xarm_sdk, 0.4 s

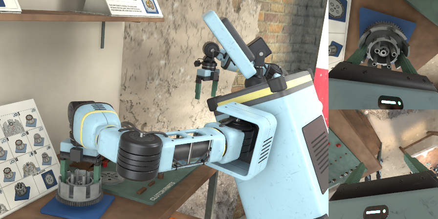R 480 -386 223, 0 0 -100, -16 -99 0, 110. L 437 458 79, 0 0 -100, -93 -36 0, 88. Base. Camera -372 1327 602, 51 -83 -24, -83 -54 9
right.set_servo_cartesian([480.3, -386.2, 223.3, -179.9, -0.1, -9.1])
right.set_gripper_position(850)
left.set_servo_cartesian([437.5, 458.2, 79.3, 179.8, 0.2, -69.1])
left.set_gripper_position(684)
base.move(0.0, 0.0, 0.0)

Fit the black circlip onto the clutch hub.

right.set_servo_cartesian([480.4, -386.3, 223.2, -179.9, -0.1, -9.2])
left.set_servo_cartesian([437.8, 457.5, 114.4, 179.9, 0.2, -69.1])
base.move(-0.1, 0.1, 0.0)
